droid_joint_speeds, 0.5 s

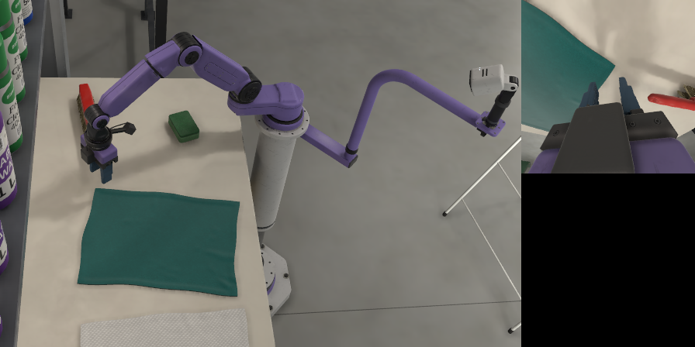R joints 41 -23 39 83 0 58 -9, 524 -225 89, 0 0 -100, -15 -99 0, 40. Camera 1342 688 1597, -57 -30 -77, -60 79 13

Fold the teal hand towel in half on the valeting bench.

[-0.01, 0.00, 0.10, 0.03, 0.00, -0.13, 0.01, 0.57]
